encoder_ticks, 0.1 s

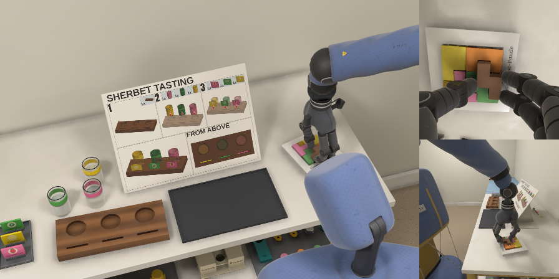R joints 131 16 -127 112 -54 29 -28, 687 -18 51, -1 -1 -100, -88 -48 1, 31, tips 0 -27 176, 15 26 178, -15 26 178. Torso joints 456. Base. Camera -583 230 1389, 70 4 -71, 0 -100 -5
3540,2230,600,3317,1430,2374,1733,31,0,-27,176,15,26,178,-15,26,178,456,0,0,2048

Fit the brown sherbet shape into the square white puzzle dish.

3539,2227,598,3313,1429,2381,1725,16,0,-20,174,15,21,176,-15,19,176,456,0,0,2048
